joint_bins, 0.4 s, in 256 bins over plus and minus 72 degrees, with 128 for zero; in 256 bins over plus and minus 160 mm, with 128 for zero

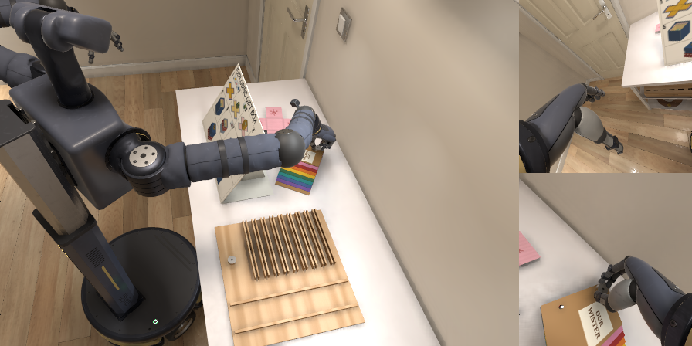R joints 96 39 -124 71 65 -48 77, 695 -343 57, 0 0 -100, 90 -43 0, 15, tips 21 30 124, 24 60 126, 6 60 124, -10 43 56, -22 41 51. L joints 61 124 -42 142 101 -58 30, 317 374 282, 0 0 -100, -100 0 0, 96, tips 15 12 123, 21 -106 124, 4 -106 125, -13 -107 122, -28 -104 102. Torso joints 664. Base. Camera -168 -729 1002, 50 38 -78, 66 -75 6

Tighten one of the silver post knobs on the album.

128 128 128 128 128 128 128 58 132 108 134 129 140 131 128 137 131 128 128 128 128 128 128 128 128 128 128 128 128 128 255 128 128 128 128 128 128 128 128 128 128 128 128 128 128 128 128 128 128 128
